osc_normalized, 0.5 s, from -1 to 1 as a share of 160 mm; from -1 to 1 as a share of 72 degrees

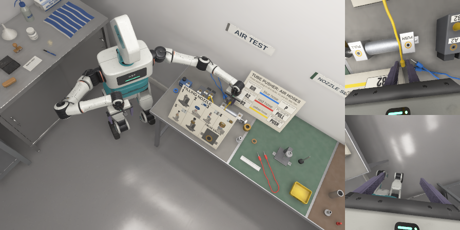R 336 -161 1061, 0 0 -100, 0 -100 0, 128. L 474 648 895, -3 8 -100, -89 -46 -1, 26. Base. Camera 1068 -292 2592, -36 26 -90, 44 89 8

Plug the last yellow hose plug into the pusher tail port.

[0.000, 0.000, 0.000, 0.000, 0.000, 0.000, -1.00, 0.001, 0.000, 0.093, 0.000, 0.000, 0.000, 1.00, 0.000, 0.000, 0.000]
